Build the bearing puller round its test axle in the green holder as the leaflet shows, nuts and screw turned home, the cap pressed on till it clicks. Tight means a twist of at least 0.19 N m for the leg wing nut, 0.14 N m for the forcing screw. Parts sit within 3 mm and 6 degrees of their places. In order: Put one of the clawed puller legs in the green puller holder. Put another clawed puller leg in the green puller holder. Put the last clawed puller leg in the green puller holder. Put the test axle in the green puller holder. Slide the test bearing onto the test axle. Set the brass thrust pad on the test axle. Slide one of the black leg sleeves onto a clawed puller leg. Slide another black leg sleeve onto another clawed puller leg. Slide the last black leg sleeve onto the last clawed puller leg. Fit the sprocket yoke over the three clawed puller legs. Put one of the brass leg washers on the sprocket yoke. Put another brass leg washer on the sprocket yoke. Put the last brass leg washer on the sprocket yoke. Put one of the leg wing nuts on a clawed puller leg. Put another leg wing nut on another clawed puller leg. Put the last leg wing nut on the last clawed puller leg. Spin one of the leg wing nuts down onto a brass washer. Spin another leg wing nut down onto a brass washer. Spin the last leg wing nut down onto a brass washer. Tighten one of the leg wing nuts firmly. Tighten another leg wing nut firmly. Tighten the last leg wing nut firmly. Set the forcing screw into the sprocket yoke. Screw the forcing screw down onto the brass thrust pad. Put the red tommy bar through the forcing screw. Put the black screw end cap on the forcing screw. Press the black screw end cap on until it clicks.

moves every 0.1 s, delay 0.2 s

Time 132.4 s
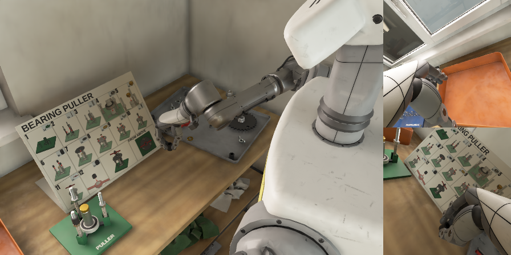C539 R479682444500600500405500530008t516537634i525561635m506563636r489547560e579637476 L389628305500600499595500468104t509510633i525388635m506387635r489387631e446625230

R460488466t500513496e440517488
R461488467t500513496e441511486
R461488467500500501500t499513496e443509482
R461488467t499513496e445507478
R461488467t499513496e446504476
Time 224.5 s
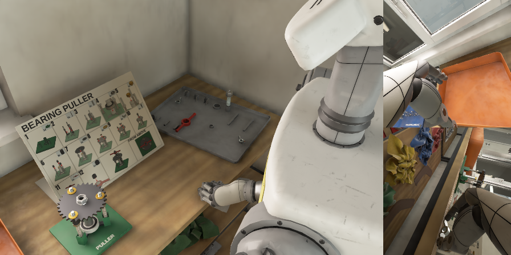C539 R514711426452540578414496449022t514522634i516574636m507547580r489543571e602650463 L389628305500600500595500468104t509510633i525388635m506387635r489387631e446625230

Rt500507499i501491498m500500497r500500497
Rt500508499i501490498m500500496
Rt500510498i501490498r500500497
Rt501510498m500500497r500500497
R501498500t500511498i501490498m500500497r500500497
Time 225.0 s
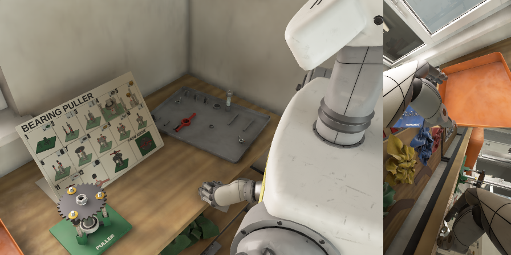C539 R514711426452540578414496449021t514523634i516573635m507547577r489543568e602650463 L389628305500600500595500468104t509510633i525388635m506387635r489387631e446625230

R500494501t500510498m500500497r500500497
R498490502498501499500t500505499i501493498m500500497r500501497
R494487502496503498500t499503500i500496500m500500497r500501497
R491487502493506496500t500505499i501495499m500500497
R490489503489508495500t500506499i501495499m500501497r500501498
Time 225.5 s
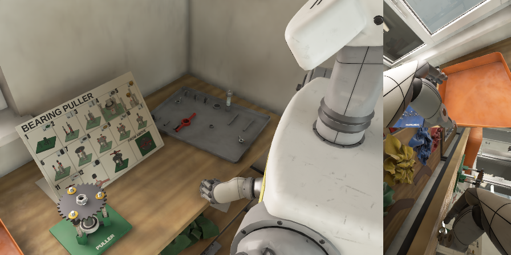C539 R513707426454544577413496450011t515529633i517565634m507547572r489544564e602648464 L389628305500600500595500468104t509510633i525388635m506387635r489387631e446625230

R490491503487510494500t500506499i501494499r500501498
R491493503486510494500t500504499i500496499m500501498r500501498e490501503
R504501499504497502500t499497502i498505502m500499511r500498510e501499500
Rt500498502i499504502
Rt500500502i500502502
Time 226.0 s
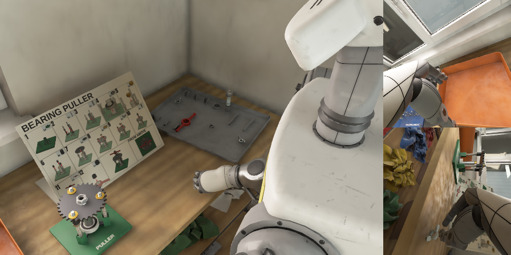C539 R509704428465557575408496460001t516536632i518560633m507547571r489544563e600648465 L389628305500600500595499468104t509510633i525388635m506387635r489387631e446625230

Rt500504501i500497501
Rt501505500i500496500
Rt501505500i500495500
Rt501505500i501495500
Rt500502500
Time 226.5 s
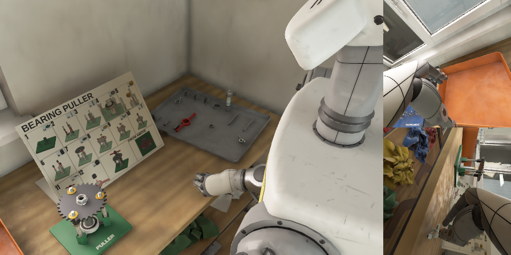C539 R510705427462553576409496458000t517538634i517559636m507547580r489543572e601648465 L389628305500600500595499468104t509510633i525388635m506387635r489387631e446625230

R499498500496503501500t499496500i499507500
R495496500490507501500t498492500i498512500
R492495501487510502500t498490500i498518501
R491494501486511502500t498489500i499513500
R492493501486511502500t498489499i500511499
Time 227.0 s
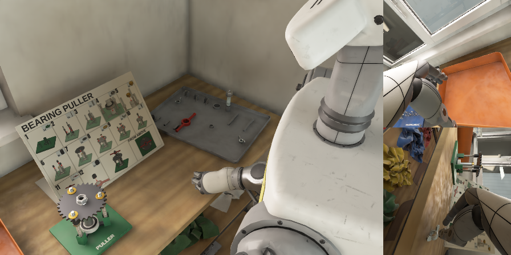C539 R508704428468562572406490467008t516534634i516568636m507547580r489543572e601650464 L389628305500600500595500468104t509510633i525388635m506387635r489387631e446625230

R492493501486511502500t498489500i500509499
R492494502486511502500t498489500i500511500e494504499
R492494502486511502500t498489500i500511500e493504500
R492494502486511502500t498489500i500511500e495504499
R492494502486511502500t499492500i500508500
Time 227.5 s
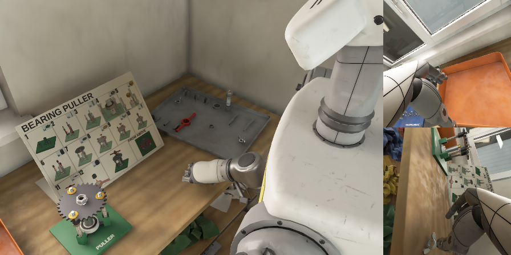C539 R504702428480579558402481492033t513517634i516586636m507547580r489543572e599652463 L389628305500600500595500468104t509510633i525388635m506387635r489387631e446625230

R494495501490508502500
hold
hold
hold
R501500500
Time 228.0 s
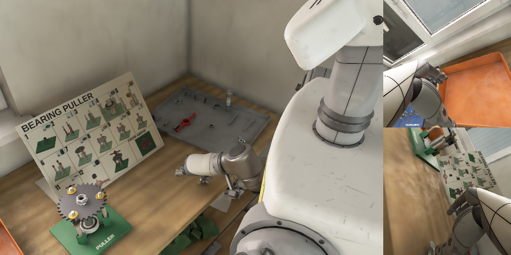C539 R501700428484587547402479506045t512508634i516593636m507547580r489543572e598654462 L389628305500600500595500468104t509510633i525388635m506387635r489387631e446625229

R502503499
R503507499
R502510499
R501511500
R501510501
R501508501
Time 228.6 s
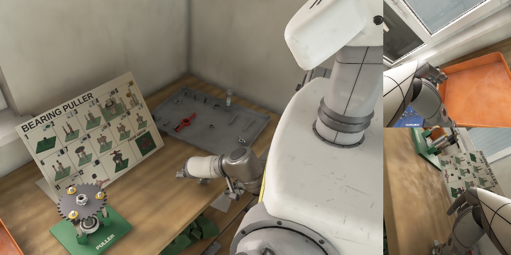C539 R501704428484587548402479506045t512508634i516593636m507547580r489543572e599655461 L389628305500600500595500468104t509510633i525388635m506387635r489387631e446625229

R500505502
R500503503
R500502504
R500501504
R500499504
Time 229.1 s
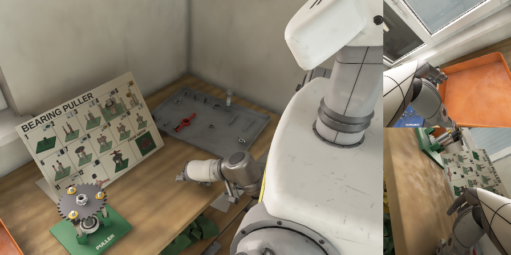C539 R501707429484587548402479506045t512508634i516593636m507547580r489543572e599655461 L389628305500600500595500468104t509510633i525388635m506387635r489387631e446625230

R500499504
R500499503
R500498502
R500497502
R500497502
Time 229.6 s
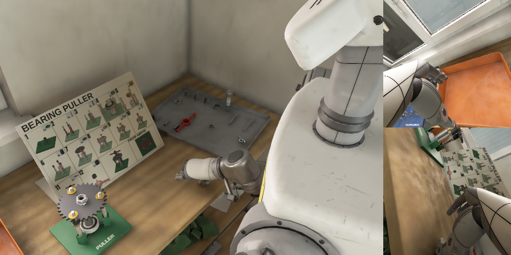C539 R501708431484587548402479506045t512508634i516593636m507547580r489543572e599654462 L389628305500600500595500468104t509510633i525388635m506387635r489387631e446625230

R500498502
R500498502e496497504
R500498502
R500498503
R500498503
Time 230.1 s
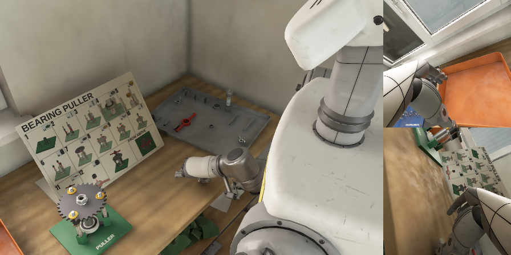C539 R500706432484586548402479506045t512508634i516593636m507547580r489543572e599652463 L389628305500600500595500468104t509510633i525388635m506387635r489387631e446625230

R500498502
R500498502
R500498503
R499498504
R499498504
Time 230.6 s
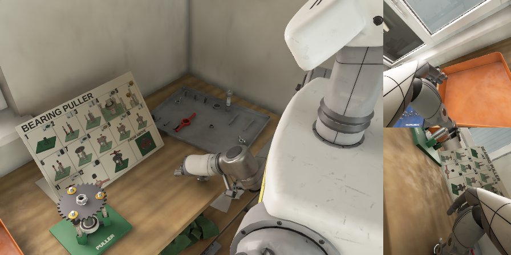C539 R500706433484587548402479506045t512508634i516593636m507547580r489543572e599651464 L389628305500600500595500468104t509510633i525388635m506387635r489387631e446625230

R500498503
R500497503
R500494503
R501491502
R501487500
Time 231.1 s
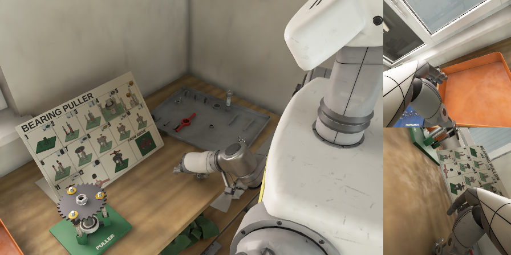C539 R499705436484587547402479506045t512508634i516593636m507547580r489543572e598649465 L389628305500600500595500468104t509510633i525388635m506387635r489387631e446625230

R501485500
R501490500
hold
hold
hold
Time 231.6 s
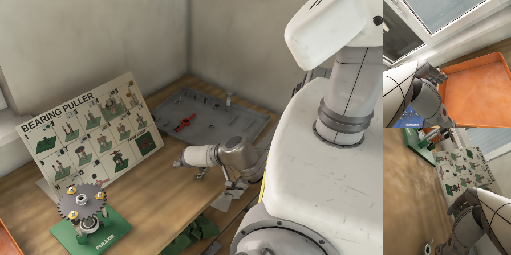C539 R499699436484587547402479506045t512508634i516593636m507547580r489543572e599648467 L389628305500600500595500468104t509510633i525388635m506387635r489387631e446625229

Rt500499500i500501500
Rt499495500i500506500
Rt498489500i500512500
Rt497485499i500513499
Rt498487498i500512498
Rt499492499
hold
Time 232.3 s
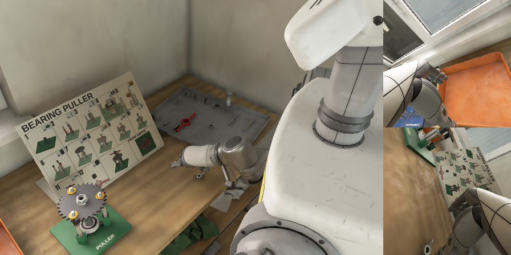C539 R499699436484587548402479506068t509493634i516608635m507547580r489543572e598648467 L389628305500600500595500468104t509510633i525388635m506387635r489387631e446625230

hold
hold
R501499500499501500500t500502501i500499501
R502500501496506499500t501506501i500491502
R504500501494511498500t501509501i500488502
R505500502492513498500t501510500i500487500e494508495
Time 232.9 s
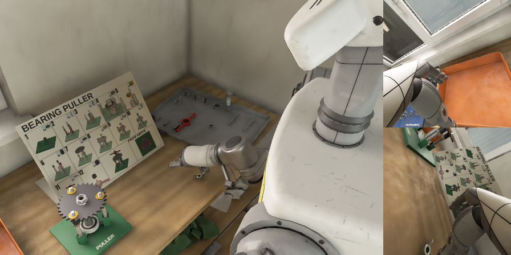C539 R499699436485587547403479508072t509491633i516611634m507547580r489543572e598648466 L389628305500600500595500468104t509510633i525388635m506387635r489387631e446625230

R505500503492514498500t501507500i500490499e495508496
R505500502492514499500i500491496e496510494
R505500502492514500500t500502499i500491493e497510493
R505500503492514500500t501506499i500491490
R505500503492514500500t502509496i501491492
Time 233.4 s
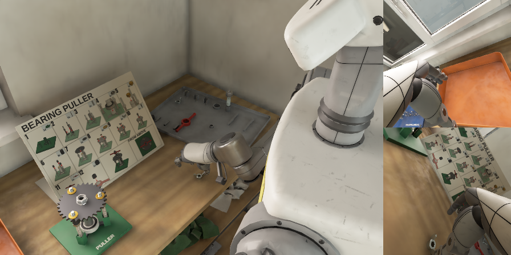C539 R502700437498594534408485535051t511502634i516591633m507547580r489543572e597653463 L389628305500600500595500468104t509510633i525388635m506387635r489387631e446625230

R505500503492514501500t503510492i501491495
R506500503492514501500t502510490i500496498
R506500503492514501500t502510492i500497500
R506500503492514502500t502510495i500496500
R506501502493514503500t501508498e504506493
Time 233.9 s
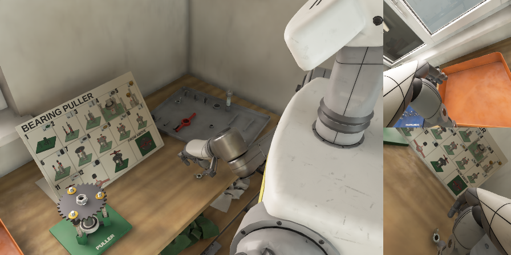C539 R505701438504598518421493560030t514516625i517579623m507547580r489543572e599657459 L389628305500600500595500468104t509510633i525388635m506387635r489387631e446625229

R506501502493514503500t499497503i500498500
R506500503493514503500t499499501i501495499m500500498r500501498
R507501503493513504500t500498499i500499500m499500500r500501500
Rt501502498i500501500r500500501
R502500500499502501500t501503499m500500501r500499501
